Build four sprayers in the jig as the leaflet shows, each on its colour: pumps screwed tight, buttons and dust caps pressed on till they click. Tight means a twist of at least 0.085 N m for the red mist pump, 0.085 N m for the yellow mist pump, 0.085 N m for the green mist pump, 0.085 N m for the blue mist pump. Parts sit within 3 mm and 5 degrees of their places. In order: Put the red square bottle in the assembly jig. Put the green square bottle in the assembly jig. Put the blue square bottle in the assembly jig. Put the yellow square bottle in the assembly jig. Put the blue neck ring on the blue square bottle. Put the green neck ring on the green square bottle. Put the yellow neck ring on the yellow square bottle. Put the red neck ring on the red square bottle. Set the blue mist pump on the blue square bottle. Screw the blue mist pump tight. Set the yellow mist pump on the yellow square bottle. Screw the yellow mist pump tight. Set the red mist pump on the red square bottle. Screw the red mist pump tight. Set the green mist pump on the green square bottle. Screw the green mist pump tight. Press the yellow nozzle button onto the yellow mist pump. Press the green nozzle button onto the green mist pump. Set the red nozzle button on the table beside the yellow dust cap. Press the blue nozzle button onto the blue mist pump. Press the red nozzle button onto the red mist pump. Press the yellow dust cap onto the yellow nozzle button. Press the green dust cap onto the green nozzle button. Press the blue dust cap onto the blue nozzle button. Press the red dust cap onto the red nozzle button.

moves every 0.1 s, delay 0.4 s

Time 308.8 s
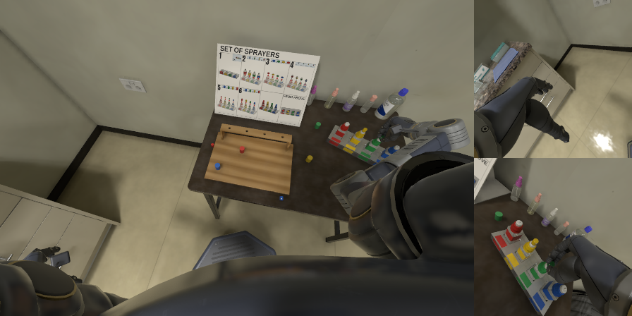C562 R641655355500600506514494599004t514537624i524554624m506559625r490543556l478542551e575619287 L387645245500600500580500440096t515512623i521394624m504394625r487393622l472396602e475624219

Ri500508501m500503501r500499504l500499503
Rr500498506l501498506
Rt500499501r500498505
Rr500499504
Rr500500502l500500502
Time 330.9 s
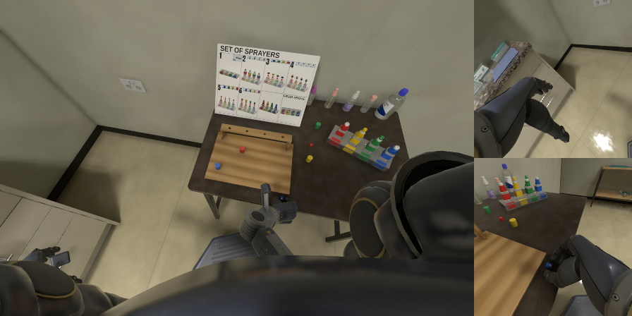C562 R543683301506580559600499490013t516528624i515567625m506544574r490540566l479539560e548616211 L387645245500600500580500440096t515512623i521394624m504394625r487393622l472396602e476624219

Rt498505500i500496500
Rt498505500i500495500
Rt498505500i500495500
Rt498506499i500495500
Rt498505499i500499499
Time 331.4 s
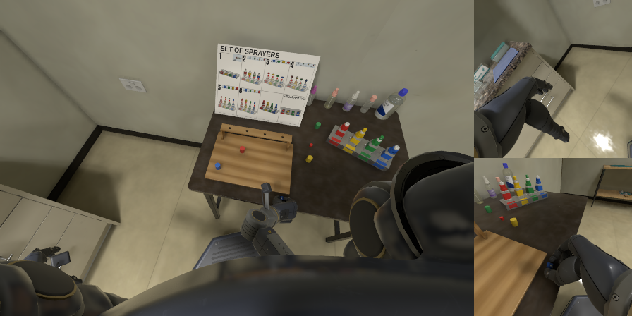C562 R544683301506581559600500491006t517532625i516562626m506544574r490540566l479539560e549616211 L387645245500600500580500440096t515512623i521394624m504394625r487393622l472396602e476624219

R500503500500500500500t499506498i501494498l500500499
Rt500511496i502490496m500500497r500500497l500500498
Rt500514495i503485495l501500497
Ri502486495m500500497r500500497
Rt499513496m500500497r500500497l501501497
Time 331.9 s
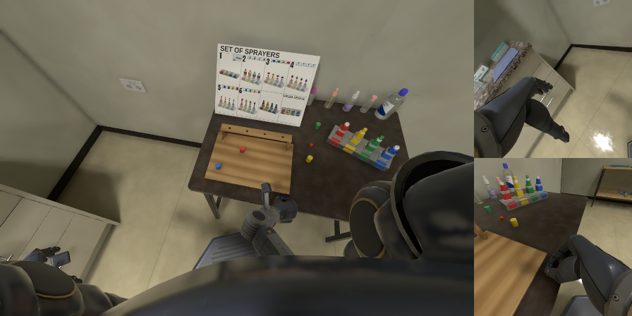C562 R543683301506580559600500491001t517535625i516559626m506544574r490540566l479539560e549616211 L387645245500600500580500440096t515512623i521394624m504394625r487393622l472396602e476624219

Rm500500497r500500497
R500501499
R500497495m500500497r500500497l500500498
R501491492
R506485492499499498500t501511496i502489496m500500497r500501497l500500498
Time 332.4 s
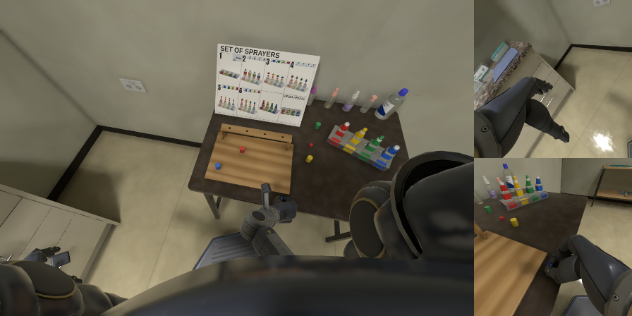C562 R543683301506580559600499491000t517536624i516558625m506544570r490540561l479540555e549617211 L387645245500600500580500440096t515512623i521394624m504394625r487393622l472396602e476624219

R511482494496498495500t501507498i501493498m500500497l500501498
R516486500493496492500t501506498i501495498l500501499
R519491507492494489500m500500499r499502500l500501500
R521494511490493487500r499501501
R521496513489493487500i501493498m500500501
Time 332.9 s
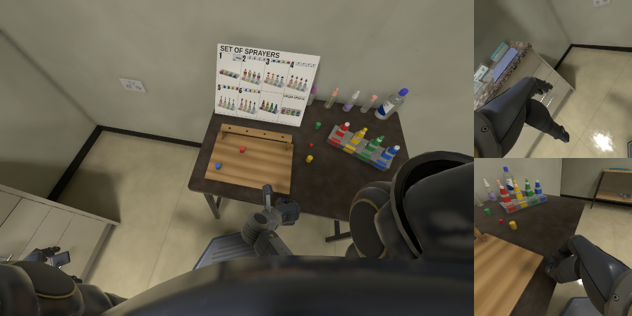C562 R546677298508582557600496492000t516536624i516558625m507544566r490541558l479540553e550613207 L387645245500600500580500440096t515512623i521394624m504394625r487393622l472396602e476624219

R521497513489492487500i501494499
R520498513489492488500i501493498
R520499513488492488500
R520499512488492488500
R520498512488492489500i501494498
